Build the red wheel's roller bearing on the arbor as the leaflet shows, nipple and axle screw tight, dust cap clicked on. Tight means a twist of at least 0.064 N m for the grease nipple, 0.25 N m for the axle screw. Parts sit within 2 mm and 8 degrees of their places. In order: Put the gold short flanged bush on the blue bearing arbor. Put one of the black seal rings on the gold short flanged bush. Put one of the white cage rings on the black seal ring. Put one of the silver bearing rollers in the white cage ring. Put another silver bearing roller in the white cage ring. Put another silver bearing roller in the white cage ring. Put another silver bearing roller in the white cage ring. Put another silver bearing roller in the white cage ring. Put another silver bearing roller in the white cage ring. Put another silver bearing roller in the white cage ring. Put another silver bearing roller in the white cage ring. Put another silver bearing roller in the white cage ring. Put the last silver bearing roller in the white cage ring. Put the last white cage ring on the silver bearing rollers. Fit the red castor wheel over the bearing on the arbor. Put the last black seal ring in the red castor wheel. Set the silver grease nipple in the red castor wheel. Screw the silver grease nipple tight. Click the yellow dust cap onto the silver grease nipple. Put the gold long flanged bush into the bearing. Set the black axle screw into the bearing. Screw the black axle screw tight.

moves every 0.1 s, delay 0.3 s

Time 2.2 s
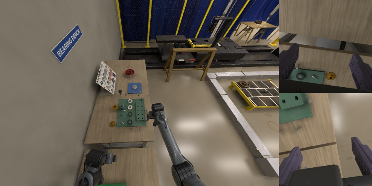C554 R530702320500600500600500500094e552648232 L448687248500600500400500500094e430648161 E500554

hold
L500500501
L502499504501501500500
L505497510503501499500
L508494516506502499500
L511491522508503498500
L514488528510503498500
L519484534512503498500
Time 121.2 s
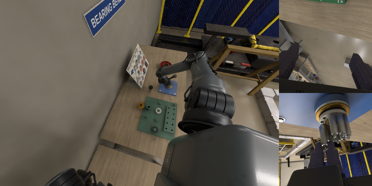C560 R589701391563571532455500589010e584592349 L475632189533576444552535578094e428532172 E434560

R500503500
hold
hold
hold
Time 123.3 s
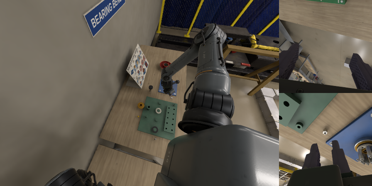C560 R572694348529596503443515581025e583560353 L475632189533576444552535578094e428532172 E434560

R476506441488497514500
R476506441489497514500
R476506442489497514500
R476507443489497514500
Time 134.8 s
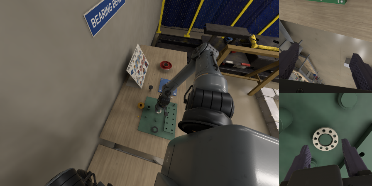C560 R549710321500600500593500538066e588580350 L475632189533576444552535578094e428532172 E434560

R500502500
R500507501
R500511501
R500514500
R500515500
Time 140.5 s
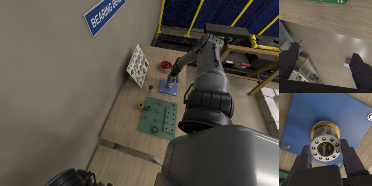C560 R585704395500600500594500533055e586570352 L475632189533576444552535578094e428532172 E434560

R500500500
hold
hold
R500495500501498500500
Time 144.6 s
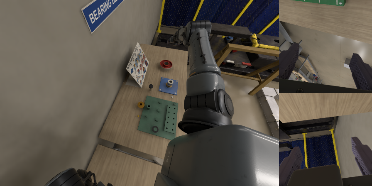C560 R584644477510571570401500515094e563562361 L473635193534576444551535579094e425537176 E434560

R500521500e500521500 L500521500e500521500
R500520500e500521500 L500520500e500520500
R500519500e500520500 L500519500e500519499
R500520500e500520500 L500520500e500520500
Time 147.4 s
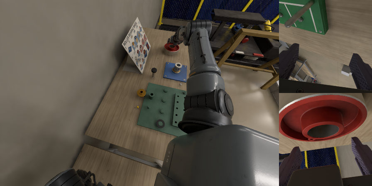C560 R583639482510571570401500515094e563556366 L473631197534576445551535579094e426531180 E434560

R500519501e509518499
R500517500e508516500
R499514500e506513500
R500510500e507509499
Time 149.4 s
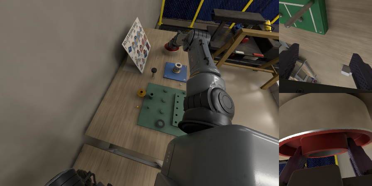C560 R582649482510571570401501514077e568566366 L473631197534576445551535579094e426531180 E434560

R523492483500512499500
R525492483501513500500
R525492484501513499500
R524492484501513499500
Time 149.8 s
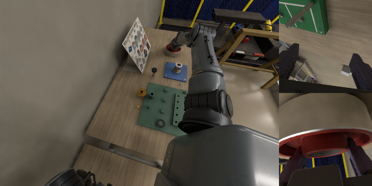C561 R591652464521572567404500530076e570561355 L472634187534576444551535578094e426534170 E434560

R523492484501513499500
R523491484501513499500
R523492483501512499500
R523492483500512499500
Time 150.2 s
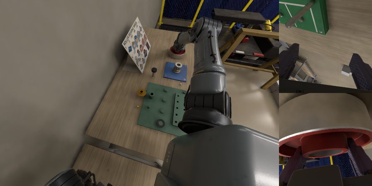C561 R600652456534572561412500548077e571556354 L472634187534576444551535579094e426534170 E434560

R522492483500513499500
R523492483501513498500e496490498
R522492483501512499500e496491499
R522492482501512499500
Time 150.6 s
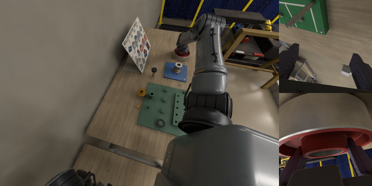C561 R610652447545572553423500564077e572553353 L472634187534576444551535578094e426534170 E434560

R522492482501513498500
R522492483501513498500
R521492483500512499500
R522492482500512499500
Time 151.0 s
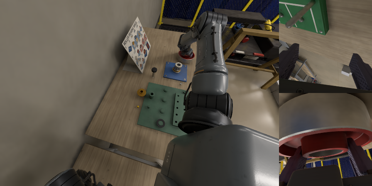C561 R619652438555571544438500578076e572551353 L472633187534576444551535578094e426534170 E434560

R522492482500512499500
R522492482500513499500
R520492482500513498500
R518492479500513498500
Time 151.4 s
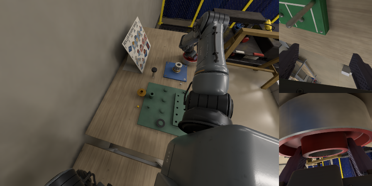C561 R628652429561572533453500588076e573551353 L472633187534576444551535578094e426534170 E434560

R515492477500512499500
R511492475500512499500
R508492475500512499500
R503493475500512499500
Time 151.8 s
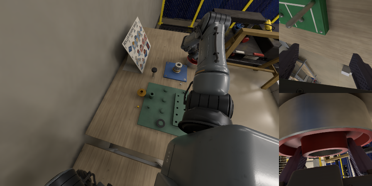C561 R636652419567571520472500596076e575551352 L472634187534576444551535578094e426534170 E434560

R500493474500512499500
R496493478500509499500
R495493482499506499500
R495493485
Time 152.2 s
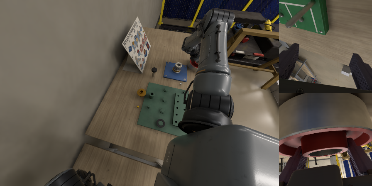C561 R637652408569571508488500599076e575548351 L472634187534576444551535578094e426534170 E434560

R496493487
R497493487e494487498
R496495487
R495496486
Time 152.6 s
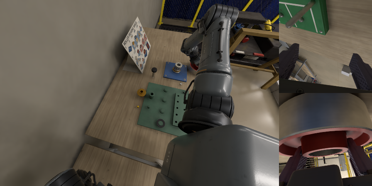C561 R635652400570571504493500600077e575544350 L472634187534576444551535578094e426534170 E434560

R495498486
R495500486
R495501486
R496502490499501500500
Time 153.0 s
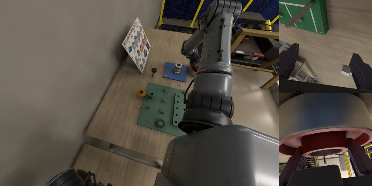C561 R633652393570571505493500600077e574541349 L472634187534576444551535579094e425534170 E434560

hold
hold
R498502497500500500517
hold
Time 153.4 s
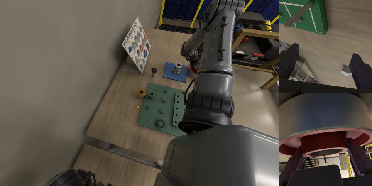C561 R632652391571571505493500600077e573540349 L472634187534576444551535579094e425534170 E434560

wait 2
R497502497
hold
R499500499
R500489500
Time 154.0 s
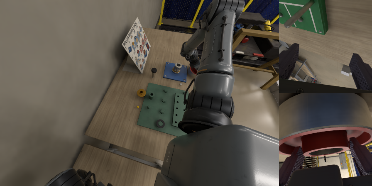C560 R632649401571570505493500600094e573536359 L473631197534576445551535579094e426531180 E434560

R497477500500501502500
R483470497503505507500
R467469493507509513500
R455474490508511515500
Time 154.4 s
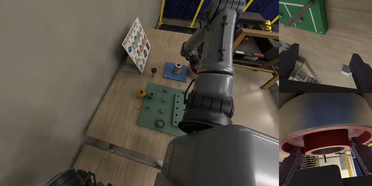C561 R632648390571571504494500600094e572535347 L472634187534576444551535579094e425534170 E434560

R448480489507512515500
R445483489506513515500
R443485488506513516500e508478478
R442487488505513516500
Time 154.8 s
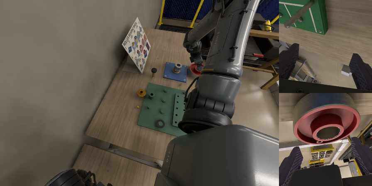C560 R616633397557582504507490599094e574515347 L473631197534576445551535579094e426531180 E434560

R442488488504513515500
R441490488504514515500e522497485
R441491488503515516500e528504488
R441493488502515516500e525508493
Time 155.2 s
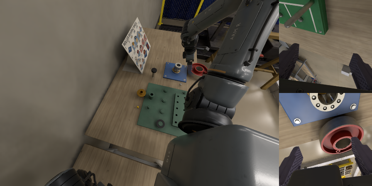C560 R591627392537593502529486595094e579507338 L473631197534576445551535579094e426531180 E434560

R442494488501515516500
R450499490500515516500
R463504492500513514500
R479504496500507508500
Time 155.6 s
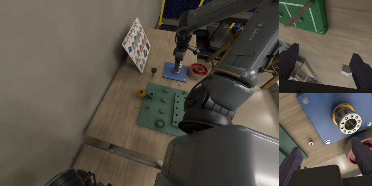C560 R563622386513599501555492583094e589510334 L473631197534576445551535579094e426531180 E434560

R493501499499502503500
hold
hold
hold
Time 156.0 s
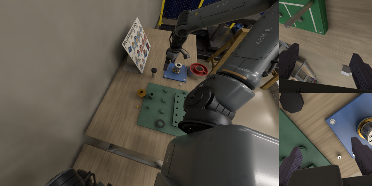C560 R553624384500600500565500576094e594513334 L473631197534576445551535579094e426531180 E434560

B498500494
B495499483
B491499470
B488499458
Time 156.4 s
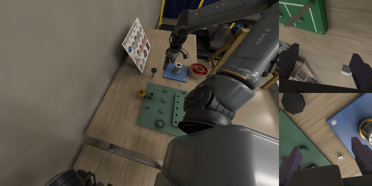C560 R553624384499600499565501576094e595514333 L473631197534576445551535579094e426531180 E434560

B485499448
B483499441
B480499434
B479499428
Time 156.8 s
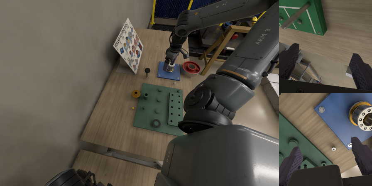C560 R559627377499600499570501572094e601517323 L468634196530576443556535575094e420534184 E434560

B478499425
B478498425
B478498426
B479499429
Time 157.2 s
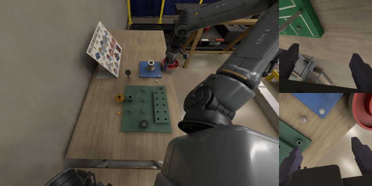C560 R567621376499600499569501572094e611511321 L478629193531576443555535576094e430529182 E434560

B481499435
B483499442
B486499450
B489499460
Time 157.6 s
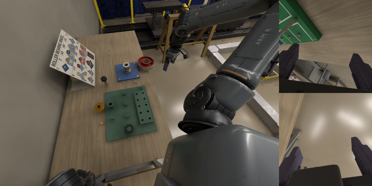C560 R570626378499600499571501571094e607516325 L476634198530576442557535575094e427534184 E434560

B492499472
B495500484
B499500493
B501500491
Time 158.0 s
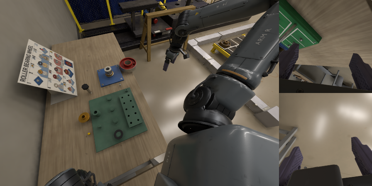C560 R558626378499600499567501574094e600516327 L474633193533576444553535577094e426533178 E434560

B503499480
B504499467
B505499455
B505499445
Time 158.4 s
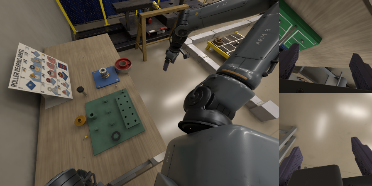C560 R554628379499600499567501575094e596518328 L470635194533576444552535578094e423535179 E434560

B506499437
B507498431
B508498427
B508498425
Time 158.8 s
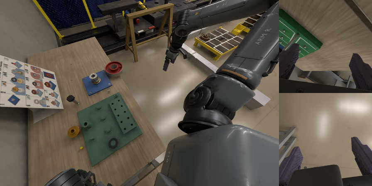C560 R560627378499600499569501573094e602517325 L471635195531576443555535576094e423535184 E434560

B508498424
B508498427
B508499431
B507499437
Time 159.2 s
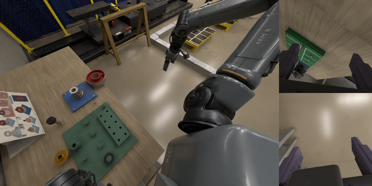C560 R563627379499600499570501572094e604517325 L472634197530576443556535575094e422534187 E434560

B506499446
B505499455
B503499466
B502499477
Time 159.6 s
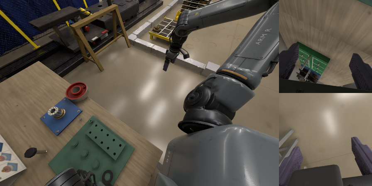C560 R561627379499600499570501572094e601517326 L470634197530576443556535576094e421535185 E434560

B501500490
hold
hold
hold
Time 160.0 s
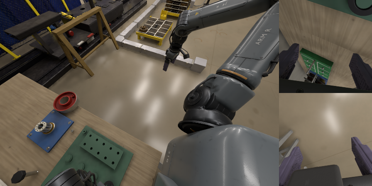C560 R555626374499600499567501574094e595516323 L470633189532576444553535577094e423534173 E434560

hold
hold
hold
E506500
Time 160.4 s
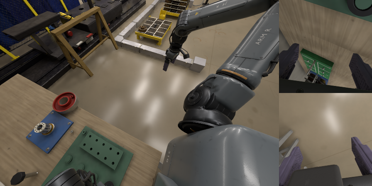C560 R554627378499600499566501575094e595517328 L472634192533576444552535578094e425534176 E434560

E527499
E557497
E586496
E600496
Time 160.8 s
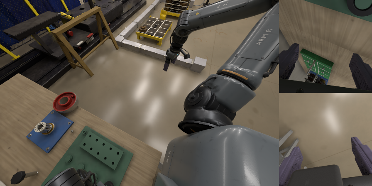C560 R555627378499600499567501575094e596517327 L472634192533576444552535578094e424534176 E438560

E594497
E567498
hold
hold
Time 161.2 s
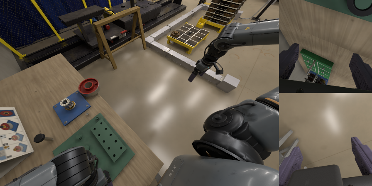C560 R597626355499600500586501551094e620516294 L461634204514576437574535558094e411534203 E461559

hold
hold
hold
hold
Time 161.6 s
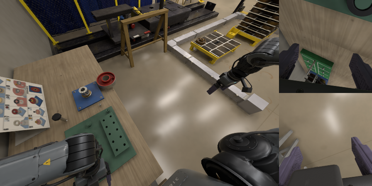C559 R620625330499600500595501530094e629516266 L454633213500576435585535540094e405533223 E466559

R499499500501499500460 L499499503501500501460
R493497502506491502460 L496494516508501503460
R486494505512483504460 L492490533515501506460
R475493508517477504500e516511469 L488490548517501507500
R464495511520473503460e518516471 L486493558518501508460
R456497514521472502460 L485496563518502508460
